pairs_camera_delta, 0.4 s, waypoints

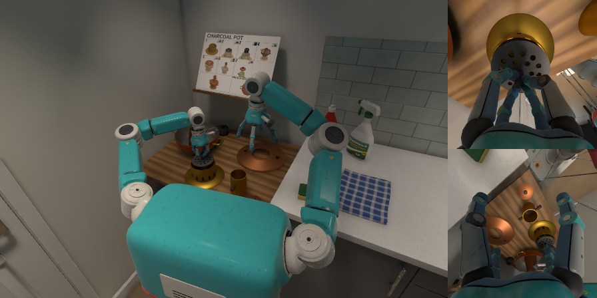R 124 -43 977, 6 81 58, -94 -16 31, 126, tips 0 -73 123, 72 0 123, 0 72 123, -72 0 123. L -108 32 1248, 6 81 58, 96 12 -27, 1, tips 0 6 122, 16 0 122, 0 -8 122, -3 0 121. Base. Camera 882, -6 -81 -58

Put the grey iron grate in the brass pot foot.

R: position x=+0 y=+0 z=+0 rotation rx=+0.1 ry=+0.0 rz=+0.0 | L: position x=+0 y=+7 z=+4 rotation rx=+1.1 ry=-0.7 rz=+0.8 grip=-1 thumb thumb_x=+1 thumb_y=-31 thumb_z=-29 index index_x=-43 index_y=+0 index_z=-44 middle middle_x=+2 middle_y=+40 middle_z=-45 ring ring_x=+37 ring_y=+0 ring_z=-45
